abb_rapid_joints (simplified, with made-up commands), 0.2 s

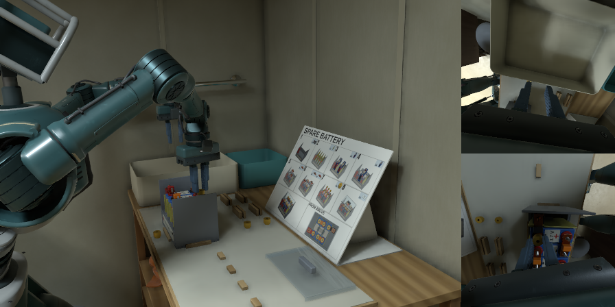R joints 122 -9 -124 76 -45 66 140, 444 85 931, 0 1 -100, -97 -25 0, 19. L joints 121 67 -112 85 102 -98 -74, 461 442 1000, 0 -1 -100, 100 0 0, 28. Torso joints 324. Base. Camera 158 -999 1289, 32 92 -23, 94 -34 -5
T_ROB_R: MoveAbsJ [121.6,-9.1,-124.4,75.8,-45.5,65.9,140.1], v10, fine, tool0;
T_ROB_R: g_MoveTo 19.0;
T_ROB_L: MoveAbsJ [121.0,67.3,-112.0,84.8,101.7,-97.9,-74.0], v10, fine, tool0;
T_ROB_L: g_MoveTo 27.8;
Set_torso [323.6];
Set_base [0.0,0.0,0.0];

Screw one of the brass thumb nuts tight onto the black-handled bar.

T_ROB_R: MoveAbsJ [122.3,-9.8,-126.0,76.1,-43.2,65.0,149.3], v40, fine, tool0;
T_ROB_R: g_MoveTo 34.0;
Set_base [-0.2,0.1,0.0];
